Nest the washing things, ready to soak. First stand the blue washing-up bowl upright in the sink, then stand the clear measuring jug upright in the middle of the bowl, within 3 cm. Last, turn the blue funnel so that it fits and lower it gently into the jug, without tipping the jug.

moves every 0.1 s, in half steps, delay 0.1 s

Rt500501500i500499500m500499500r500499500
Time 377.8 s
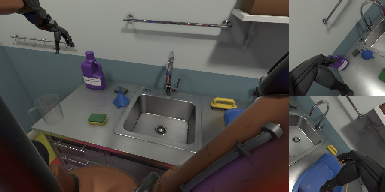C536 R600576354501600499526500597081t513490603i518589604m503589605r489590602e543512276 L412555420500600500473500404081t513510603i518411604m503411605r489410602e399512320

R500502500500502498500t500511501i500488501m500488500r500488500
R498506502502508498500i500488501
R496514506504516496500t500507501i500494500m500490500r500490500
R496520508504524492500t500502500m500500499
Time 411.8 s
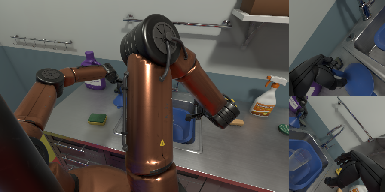C536 R558608376502594534505466594049t513508604i517570605m504570605r490570602e504523327 L463639461500600500474500403033t513483604i518437605m503438605r489437602e409577377

L500500500
hold
Lt500496500i500505500m500504500r500505500
hold
Lt500496500i500505500m500504500r500506500
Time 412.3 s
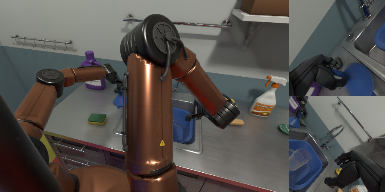C536 R558608376502594534505466594049t513508604i517570605m504570605r490570602e504523327 L463639461500600500474500403030t513482604i518440605m503440605r489439602e409577377

Lt500497500i500505500m500504500r500506500
Lt500497500i500505500m500504500r500506500
Lt500497500i500505500m500504500r500506500
Lt500497500i500505500m500504500r500506500
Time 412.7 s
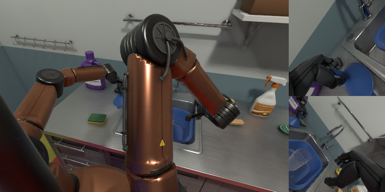C536 R558608376502594534505466594049t513508604i517570605m504570605r490570602e504523327 L463639461500600500474500403020t513478604i518446605m503445605r489447602e409577377

Lt500496500i500505500m500504500r500506500
Li500505500m500505500r500506500
Lt500501500i499500500m500505500r500506500
L500498498i500500499m500505500r500505500
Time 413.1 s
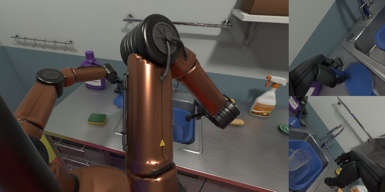C536 R558608376502594534505466594049t513508604i517570605m504570605r490570602e504523327 L463639461500600500474500403014t513476605i518450606m503450605r489454603e409577377

L500490498m500505500
L500480500m500505500
L500466500t500494499i500502499m500500499r500499499
L500456500t500490498i499505499m501501499
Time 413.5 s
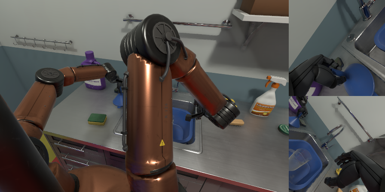C536 R558608376502594534505466594049t513508604i517570605m504570605r490570602e504523327 L463636461500600500474500403013t513478604i518449605m503455606r489458603e409574377

L500460500r500499500
L500474498t501494499
L500486500t501494499i500507498m500502499r500501500
Lt501492498
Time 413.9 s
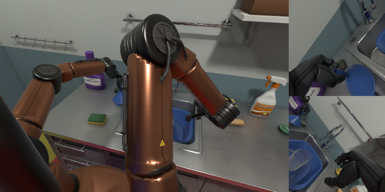C536 R558608376502594534505466594049t513508604i517570605m504570605r490570602e504523327 L463629461500600500474500403010t513474604i517450605m504454605r489456602e409571376

Lt501490498i500508498m500502499
Lt501490497
Rt500505500i500496500m500496500r500495500 L500500498t502489497i499509497m500503499r500501500
Rt500511500i500495500m500497500 L502496494498498494500
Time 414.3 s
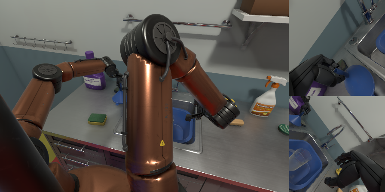C536 R558608376502594534505466594049t513508604i517570605m504570605r490570602e504523327 L463629461500600500474500403009t512474604i518450606m504455605r489457602e409571376

Rt500504500i500496500m500496500 L502492490498498490500
R494502500502500504500t500512499i500493499m500496499 L502490482496500482500
R490504502506500510500t500498500i501500500m500499500 L504486476494500474500e458508491
R484508506510498518500i500501500 L506482472492500468500
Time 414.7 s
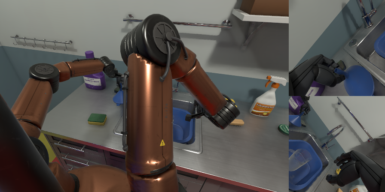C536 R557608377500594535506465593033t513518604i517563605m504565605r490566602e505523327 L463627458510599497475500403008t513474604i518450606m504456605r489458602e403571375

R476512508514498524500 L508482468490500464500
R472514510516498528500i500501500 L508480466490500462500
R468518512518498532500e540518518 L506482466492500462500
R466518512518498534500e540524524 L506482466492500462500i499510497
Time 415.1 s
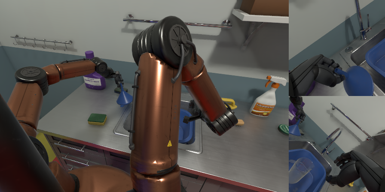C536 R551611379482588545512457589039t513514604i518565605m504565605r490566602e513524329 L466623451536593490475500403008t513474604i518450606m504456605r489458602e392574371

R466520512518496534500e542528525 L508482466490500462500t502488496
R468518512520496532500e542532527 L508484466490500462500t501490497m500501499
R468520512520498532500e538538530 L508488466490500464500
R466520514518498534500e534542530 L508490468492500464500
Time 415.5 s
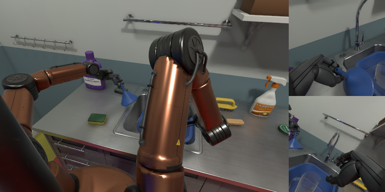C536 R543615382461573556522449583039t513513604i518565605m504565605r490566602e522531335 L468619443560579484475500403008t513474604i517450606m503456604r489458602e382581367

R466520514518496534500e532546530 L508494468492500462500
R466520512518496534500e530550532 L508500470490502462500
R464522512518498534500e530552530 L508502472490502462500
R464522514518498532500e542552519 L508504472492500462500t501489497i500510496m500501500
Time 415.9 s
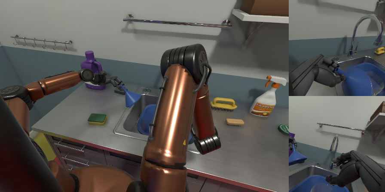C536 R535618385443552563534445576039t513513604i518565605m504565605r490566602e529542341 L470618436579558479474500403009t513474604i517450606m503455604r489458602e376594363

R464522512518498532500e556550509 L508506472492500464500t501490497
R464520512520496534500e562554505 L508506470490500464500
R464522514518496534500e558562505 L510506470490500462500
R462522514518496534500e554566503 L510506472492500462500
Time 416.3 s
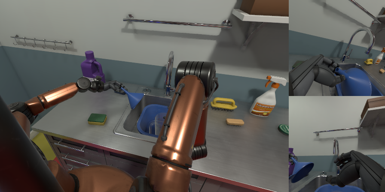C536 R526622389431526568547445569039t513513604i518565605m504565605r490566602e541554343 L472618430591533475474499403009t512474604i518451606m503455605r489458602e375611357

R460522514518496532500e548572503 L510506472492500462500
R456518515518498532500e542576501 L510506470490500462500
R450514517518498534500e534576502 L510506470490500464500
R448510517516496532500e522574504 L510506472492500466500e524562466
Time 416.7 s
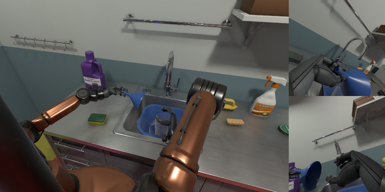C536 R517626392427499568559449562039t513513604i518565605m504565605r490566602e550570343 L474618424597505474474500403009t512474604i518451606m503455605r489458602e379630349

R448508515514496526500e512566504 L508504476494500470500e520548472
R460504510510498520500e506552502 L506502482496500478500e516534480
R474502506506500514500e504536500 L504502488496500486500e512524486
R488500502504500506500 L502500494498500492500t503490497e508510494
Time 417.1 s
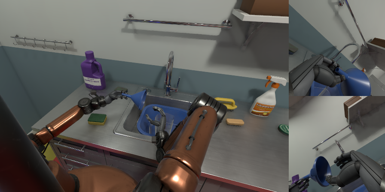C536 R508626395428479566567455559039t513513604i518565605m504565605r490566602e552581344 L476619420595485475474500403009t512474604i518451606m503455605r489458602e382637344

Le504504498
hold
hold
R492502498500498504500t500505500i500495500m500495500r500495500
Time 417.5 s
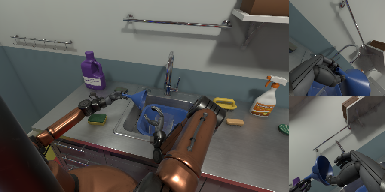C536 R507626395428477566568455558039t513513604i518565605m504565605r490566602e552582344 L476619419595482475474500403009t513474604i518451606m503456605r489458602e382638343

R480506498502498508500e504526500
R468508500504500512500e506544496
R460510502504500514500t500508499i500496499e500552498
R500500500500500500500t500501500i500499500
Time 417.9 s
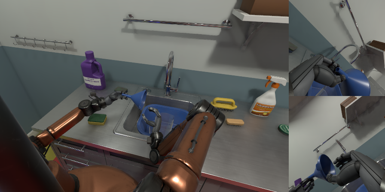C536 R504627395429473565570458558030t513518604i518560605m504561605r490561602e552586344 L476619419595483475474500403009t513474604i518451606m503456605r489458602e382638343

Rt500507499i500496499m500497499
R500500500t501514496i500491498m500494498
Rt502522493i499487497m500493498
hold
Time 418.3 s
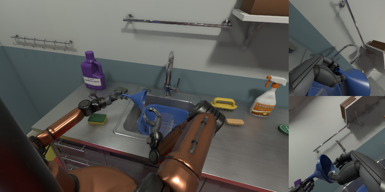C536 R504627395429473565570458558013t513529602i518553603m504557604r490561602e552586344 L476619419595482475474500403009t513474604i518451606m503456605r489458602e382638343

Rt499485504i500509503m500505502
R498496500i501512503 L500494502
R498490500e512500492 L500488502
R500478500500498504500e524494484 L500476500e484476510
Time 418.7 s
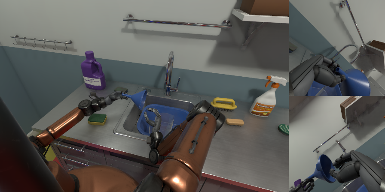C536 R503626395429473565570458558023t513523604i517558605m504559605r490561602e553586343 L476618419595482475474500403009t513474604i518451606m503456605r489458602e382637344

R502466498t500498500e530490480 L500466498t501490497m500500501e478466514
R500456498500500506500e530484478 L500456498e488480508
R500452500502500508500e530484476 L500450500e482466514
R500452500502498506500e528490476 L498452500
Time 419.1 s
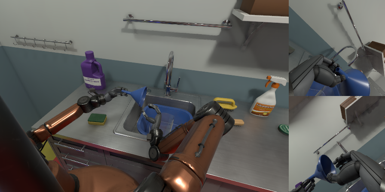C536 R503619395430470565571460558029t513519604i518560605m504560605r490561602e560583338 L476610419595482475474500403009t513474604i518451606m503455606r489458602e378630347

R498458498502498506500e528494476 L498458500
R500468498e522498480 L500468500
R500480500500500502500e518500484 L502478500
R500490500 L500488500
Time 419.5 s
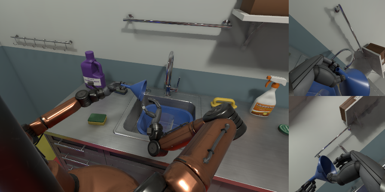C536 R504611395431467564572462558029t513519604i518560605m504560605r490561602e565583334 L476602419595483474474500403009t513474604i518451606m503455606r489458602e375625349

hold
hold
hold
R494504500
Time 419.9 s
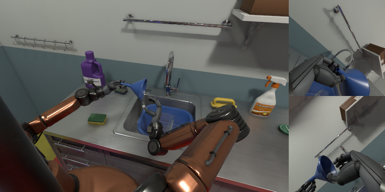C536 R504610395431466564572462558029t513519604i518560605m504560605r490561602e565583334 L476601419595482474474500403009t513474604i518451606m503455606r489458602e375624350

R488506500500498502500 Lt502490498m500501499
R478508502
R470506506
R466502510
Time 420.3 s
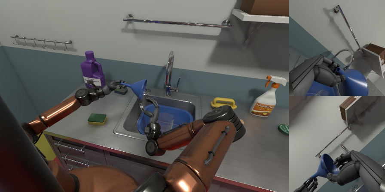C536 R499611396431466564572463558029t513519604i518560605m504560605r490561602e562585336 L476601419595482475474500403009t513474605i518451606m503455605r489458602e375624349

R470498512
R476494510
R484496506
hold
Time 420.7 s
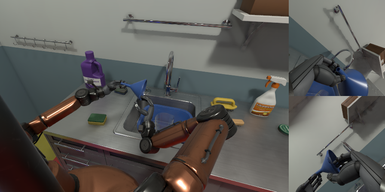C536 R494611398431466564572463558029t513519604i518560605m504560605r490561602e559587339 L476601419595482474474500403009t513474605i518451606m503455605r489458602e375624349

hold
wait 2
Rt500505500i500495500m500495500r500494500
hold
Ri500495500m500495500r500494500
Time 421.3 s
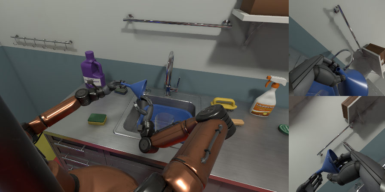C536 R494611398431466564572463558024t513521604i518558605m504558606r490558602e559587339 L476601419595482474474500403009t513474605i518451606m503455605r489458602e375624349

Rt500504500i500494500m500494500r500494500
Rt500503500i500494500m500495500r500494500
Rt500503500i500494500m500494500r500494500
Rt500504500i500494500m500494500r500494500
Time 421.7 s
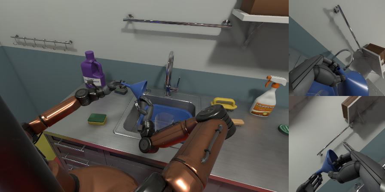C536 R494611398431466564572463558013t513526604i518551606m504551606r490550603e559587339 L476601419595482474474500403009t513474605i518451606m503455605r489458602e375624349

Rt500504500i500493500m500494500r500494500
Rt500504500i500493499m500494499r500494500
Rt500504500i500494499m500495499
Rt500501500i500497499m500499500r500495499 Lt502489497i499511496
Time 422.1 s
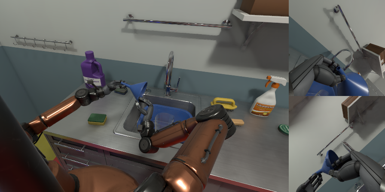C536 R494611398431466564572463558003t513529605i518545606m504544605r489544603e559587339 L476601419595482474474500403009t513474605i518451606m503455605r489458602e375624350

Rt500506498i499495498m500500499
Rt501512496i499492497m500499499r500497500 Lt501488497
Rt501515494i499491496m500497498r500499499
Rr501498499 Lt501488496
